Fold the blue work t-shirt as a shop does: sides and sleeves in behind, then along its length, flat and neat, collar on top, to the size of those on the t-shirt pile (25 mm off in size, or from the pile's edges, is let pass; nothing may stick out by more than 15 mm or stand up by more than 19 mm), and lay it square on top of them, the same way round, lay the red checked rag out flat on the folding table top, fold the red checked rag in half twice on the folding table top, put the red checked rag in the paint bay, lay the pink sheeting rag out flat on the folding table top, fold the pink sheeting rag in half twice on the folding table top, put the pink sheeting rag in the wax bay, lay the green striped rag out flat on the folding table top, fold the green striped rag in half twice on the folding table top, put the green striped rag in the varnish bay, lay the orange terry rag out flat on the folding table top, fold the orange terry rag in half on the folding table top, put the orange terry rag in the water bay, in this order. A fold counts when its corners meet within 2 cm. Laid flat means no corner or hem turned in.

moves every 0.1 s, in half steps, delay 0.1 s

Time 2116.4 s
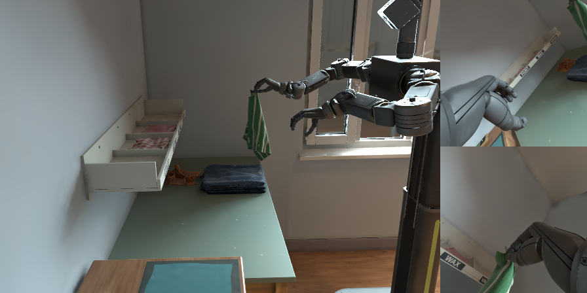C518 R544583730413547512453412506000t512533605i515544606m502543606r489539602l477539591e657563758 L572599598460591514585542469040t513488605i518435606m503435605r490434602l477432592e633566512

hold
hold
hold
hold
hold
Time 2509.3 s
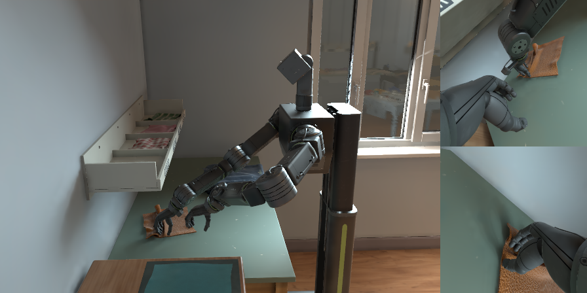C518 R436712613500600500401500514024t513521605i517558605m503558605r489559602l477560592e516646656 L475686579488599506589514457044t512489604i518433605m503432605r489432602l477430592e538615508

R504484502
R504470502i500506501m500504500r500502500e488492521
R503456504e480488528
R504444511500496500500i500499500m500501500e477486549
R508438521499492502500m500499500e475488568
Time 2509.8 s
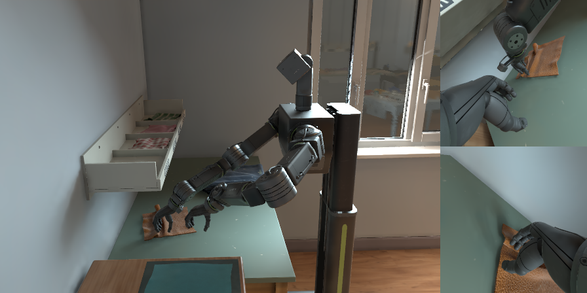C518 R437705613500600500401500513032t513518605i517563606m503562605r489561602l477563592e514646662 L475686579488599506589514457044t512489604i518433605m503432605r489432602l477430592e539615508

R516442536501486503500e477490591
R525450551500482504500e486496606
R530460563500480504500
R535466567500480504500
R534472569500480504500
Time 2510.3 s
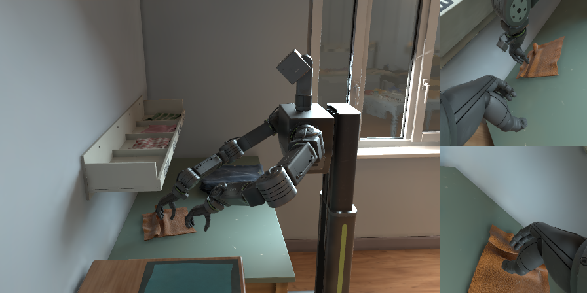C518 R441696623496600500400496502030t513518605i517561605m503561605r489561602l477563592e511645683 L475686579488599506589514457044t512489604i518433605m503432605r489432602l477430592e539615508

R534480569498480504500
R532488572498482504500
R533492575498484504500
R533494577501486503500
R533496577499488502500
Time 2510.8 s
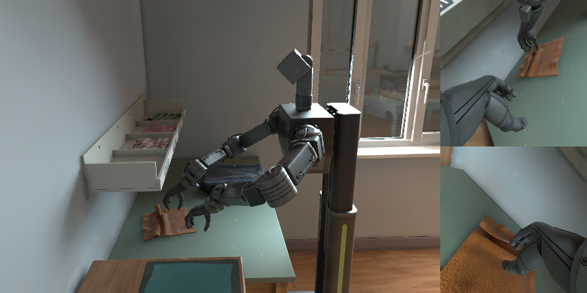C518 R447693637493600499401493489030t513518605i517561605m503561605r489561602l477563592e516647703 L475686579488599506589514457044t512489604i518433605m503432605r489432602l477430592e539615508

R531498576499490502500
R532500574499490502500
R532500572499490502500
R531500570499492502500
R529500565499494502500
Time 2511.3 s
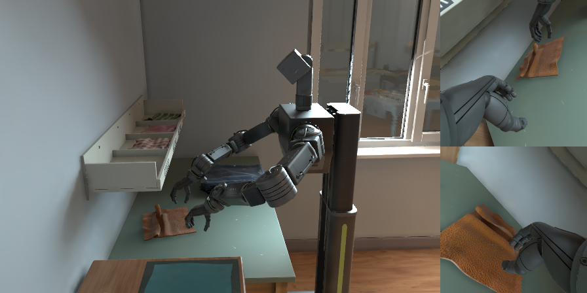C518 R454693654491600498402491482030t513518605i517561605m503561605r489561602l477563592e524645719 L475686579488599506589514457044t512489604i518433605m503432605r489432602l477430592e539615508

R524500558
R519500544500498500500
R514500531
R509500519
R505498509
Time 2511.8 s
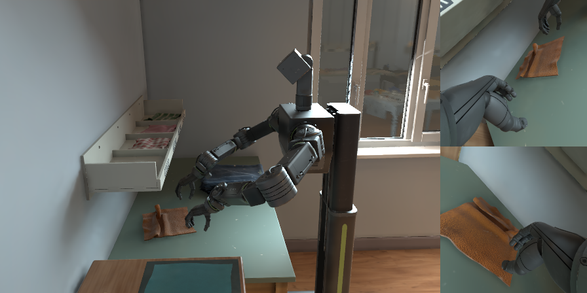C518 R456693661491600498402491481030t513518605i517561605m503561605r489561602l477563592e530644726 L475686579488599506589514457044t512489604i518433605m503432605r489432602l477430592e539615508

hold
hold
R499500502 L501500507t500497500i500502500m500502500r500503500l500502500
R498500504500498500500 L498500514501498498500t500495500i500505500m500505500r500505500l500504500
R497502505 L493502525499496497500r500505500l500504500
R497502507500496500500 L489504537499494497500t500496500i500505500m500505500r500505500l500504500
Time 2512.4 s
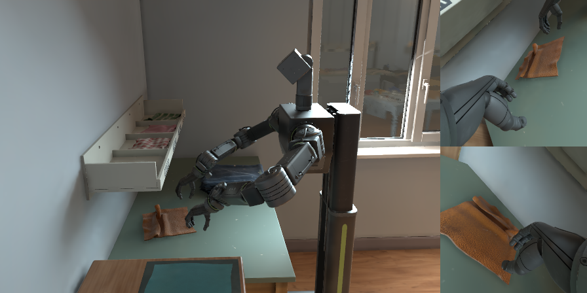C518 R456694662491600498402491480030t513518605i517561605m503561605r489561602l477563592e530644727 L474686581489599506590513458035t513485604i518437605m503436605r489436602l477434592e537615509

R495504511 L486508549499492497500t500498500i500500501m500500501l500503500
R494506513501496498500 L483510556497490496500t500494499i500502500m500501500e444516544
R493508514501496498500 L481512560497488496500t500500499i500499500e441518552
R492510512501494498500 L482514562497488496500t500496499i500503499m500503499e441518556
R492510512501494498500 L482516562499488497500t500501501i500501500m500502500e444518558
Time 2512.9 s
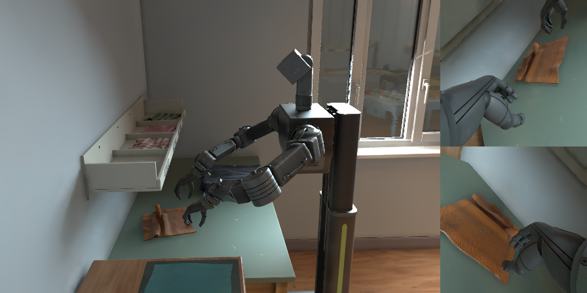C518 R454695664492600498403492476030t513518605i517561605m503561605r489561602l477563592e530643727 L470689593491600503593509465029t513481604i517439605m503439605r489439602l477437592e526619518

R490512511501494498500 L482518562499488497500t500498500i500502500m500501500e448522560
R491512509501494498500 L482518562500486496500t500494500i500503500m500501500
R489514508501492498500 L482520562498486495500t500501500i500499500
R490514507501492498500 L482520562498486495500i500499500
R490514507502492496500 L483522560497486496500
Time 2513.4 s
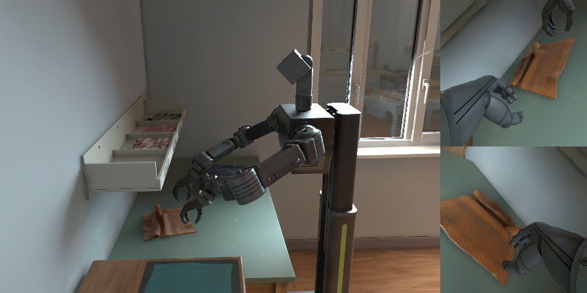C518 R452698666494600498404494472030t513518605i517561605m503561605r489561602l477563592e529642727 L466693605495600501596506474028t513481604i518440605m503440605r489439602l477437592e516624530

R491514505502492496500 L486524559499486497500
R492514503502492496500 L486522559499484497500m500499500
R492514503502490496500 L486522559500484496500
R490512502502490496500 L486522558500482496500e475522572
R490514502502490496500 L485524555500482496500e477518573
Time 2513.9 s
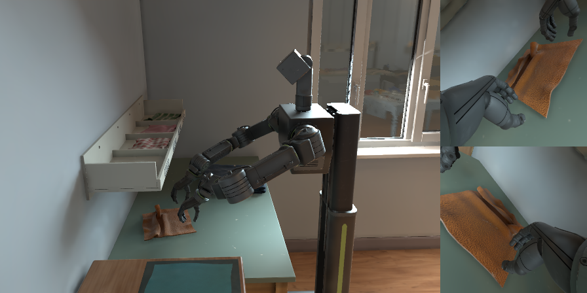C518 R450701667497600499406497466030t513518605i517561605m503561605r489561602l477563592e527642725 L463698616498600501599502484030t513482604i518440605m503439605r489439602l477437592e510629544

R490516502502490496500 L485526555500482496500
R490524502502492496500 L489534548499486497500
R491528500502492496500 L490542540499488497500
R496534500 L495546524
R501536498 L499546513
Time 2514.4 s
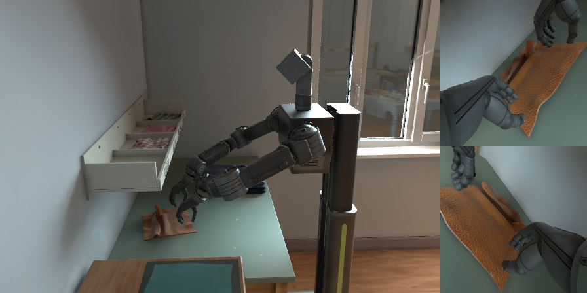C518 R448707667500600500408500460030t513518605i517561605m503561605r489561602l477563592e525642723 L460707626501600500600499494030t513482604i518440605m503439605r489439602l477437592e507635557

R503532499 L501536503
R504524500 L501526498
R503514499 L501514498
hold
hold
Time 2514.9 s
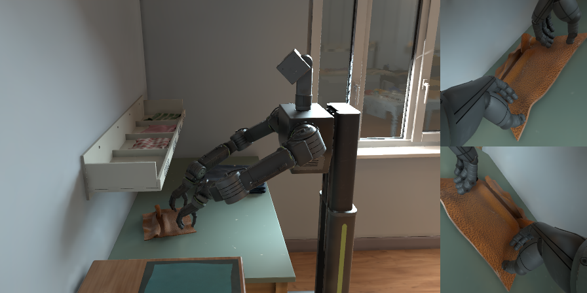C518 R448712667500600500408500460030t513518605i517561605m503561605r489561602l477563592e525644721 L460711626500600500600500494030t513482604i518440605m503439605r489439602l477437592e508638559

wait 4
R504498497 L502498496
R504498495
L502498496
hold
R501498498
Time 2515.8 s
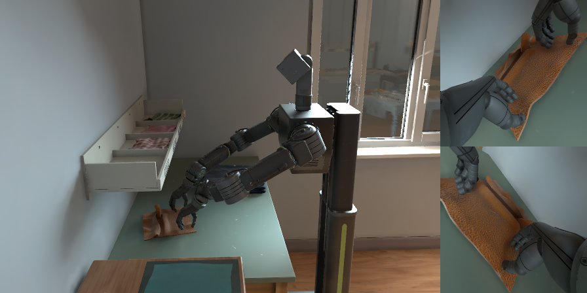C518 R448712667500600500408500460030t513518605i517561605m503561605r489561602l477563592e525645721 L460711626500600500600500494030t513482604i518440605m503439605r489439602l477437592e508638559

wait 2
R503500499 L501500498
L501502498
R503502499 L503504499
R503504499 L503504499
R503504499 L503504499
R503504499
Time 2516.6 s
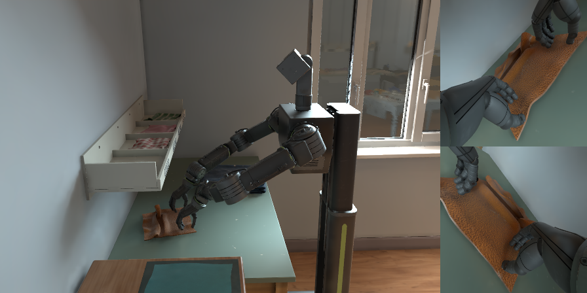C518 R448712667500600500408500460030t513518605i517561605m503561605r489561602l477563592e525645721 L460712626500600500600500494030t513482604i518440605m503439605r489439602l477437592e509638559

R503504499 L503502499
Ri500499500
hold
L501500498
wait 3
R506504496 L504502497m500501501
R511502494501502498500 L505502494500502500500t500501501
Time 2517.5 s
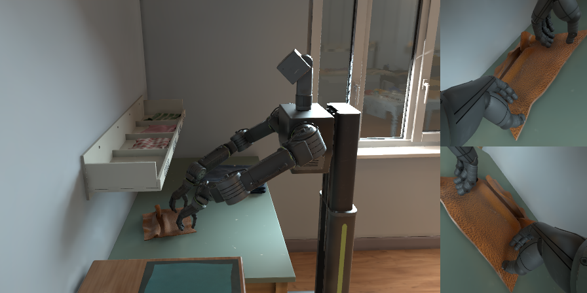C518 R448713667500600500408500460030t512518605i517561605m503560605r489561602l477563592e525645720 L460713626500600500600500494030t513482604i518440605m503439605r489439602l477437592e509639559

R517502492501504498500 L510502489
R523502489501508498500i501499500 L514502484500506500500
R526504488501508498500 L516502481500506500500i500500501
R529502485500510500500t501499500m501501500 L518502480500508500500
R532502484500510500500 L516504479500508500500
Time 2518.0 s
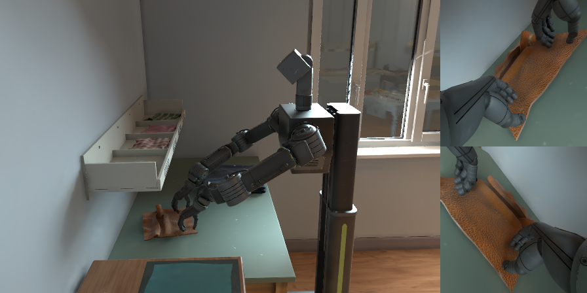C518 R452713665500600500407500464029t512519604i518560605m503561605r489561602l477563592e527647721 L462712623500600500600500491030t513482605i518439606m503440606r489439602l477437592e510638555

R533502482500510500500 L519504478500508500500
R532504484501510498500 L519504478501508498500t499501500
R532504484501510498500i499500500 L519502478501510498500t499501499i500500499
R532502484501510498500t501498500m499499500 L519504478501510498500m500500499
R532502484500508500500 L517504477500510500500t499502499
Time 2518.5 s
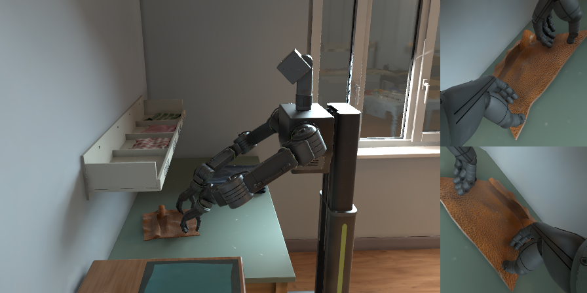C518 R458713662501600500404501471030t512518604i518560605m504561605r489561602l477563592e530649722 L465713619500600500599500485029t513482604i518439605m503440605r489439602l477437592e511638550

R532504484500508500500 L519502478500510500500
R532504484500508500500 L518502480500508500500t500502500
R532504484501510498500 L518502480500508500500t500498500i500501500r500504500l500504500
R533502482501510498500 L518504480498508499500t501493499i500503499m500501500r500505500l500506500
R532502484501510498500 L518504480498510499500
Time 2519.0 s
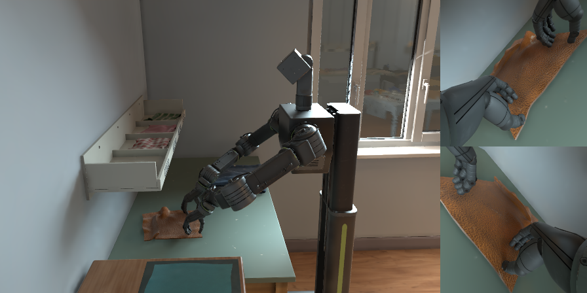C518 R464713659500600500403501477031t513518604i517560605m503561605r489561602l477563592e533652721 L469713616500600500598500478028t513480604i518440605m503440605r489442603l477440592e513637545

R532504484500510500500 L516502479500510500500i500503500
R532504484500508500500i501500499 L516502479500510500500t500497500m500501500
R530504483500508500500 L517502482501508498500t500499500r500501500l500501500
R527502484500508500500t500500501i501500500m501500500 L516504481501508498500t499501501
R524502487i500501500r500498500l500498500 L514504484t499503501m500501501r500502500l500502500
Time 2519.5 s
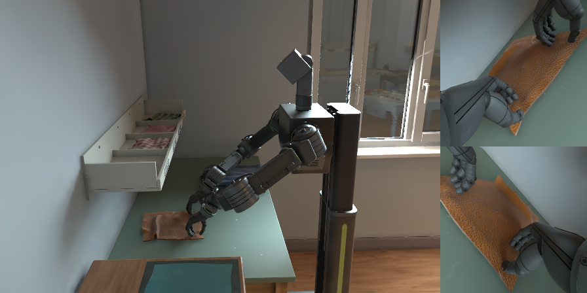C518 R470713655500600500401500483030t512518604i518561605m503561605r489561602l477563592e535655721 L472713612500600500596500472021t513475603i518442605m504441604r489445602l477443592e515636540

R518504491501506498500t500506499i500498500m500498500r500495500l500495500 L510504487500504500500
R512504493t501512497i499494499m500496499r500494500l500494500 L508504493498502499500r500502500
R508504497t501509498i499495500 Ll500501500
Rt501503499i500497500m500498500 Lt500502501
R502502501500500500500t500498501r500498500l500498500 L504504497
